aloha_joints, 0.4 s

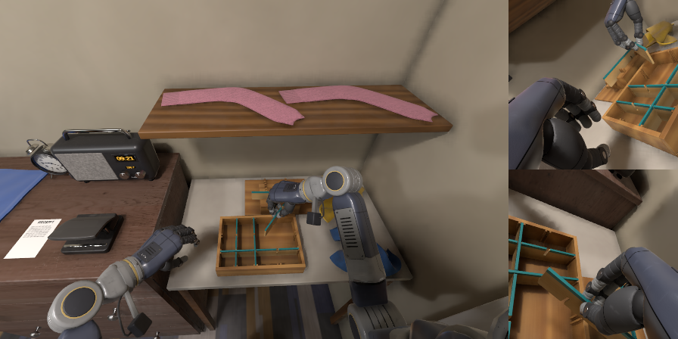R joints 20 25 -23 99 45 -92 -43, 477 -93 928, 5 10 -99, 48 87 11, 0, tips 16 39 124, 21 52 125, 4 50 124, -13 48 121, -28 49 109. L joints 9 -20 15 128 60 -72 -59, 369 152 937, 37 -29 -88, -70 54 -47, 29, tips 15 -25 124, 21 -69 125, 4 -69 125, -12 -70 122, -28 -72 109. Torso joints 609. Base. Head -3 44. Camera 114 -5 1473, 71 -4 -70, -5 -100 0
[0.157, -0.357, 0.258, 2.232, 1.055, -1.251, -1.034, 0.30, 0.015, -0.025, 0.124, 0.021, -0.069, 0.125, 0.004, -0.069, 0.125, -0.012, -0.070, 0.122, -0.028, -0.072, 0.109, 0.348, 0.434, -0.407, 1.722, 0.789, -1.604, -0.759, 0.00, 0.016, 0.039, 0.124, 0.021, 0.052, 0.125, 0.004, 0.050, 0.124, -0.013, 0.048, 0.121, -0.028, 0.049, 0.109, 0.609, 0.000, 0.000, 0.000, -0.054, 0.774]

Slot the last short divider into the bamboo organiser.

[0.157, -0.357, 0.258, 2.232, 1.055, -1.251, -1.034, 0.31, 0.015, -0.025, 0.124, 0.021, -0.069, 0.125, 0.004, -0.069, 0.125, -0.012, -0.070, 0.122, -0.028, -0.072, 0.109, 0.363, 0.463, -0.438, 1.666, 0.889, -1.743, -0.957, 0.00, 0.018, 0.075, 0.103, 0.018, 0.027, 0.111, 0.005, 0.040, 0.118, -0.012, 0.044, 0.119, -0.028, 0.049, 0.109, 0.609, 0.000, 0.000, 0.000, -0.054, 0.774]
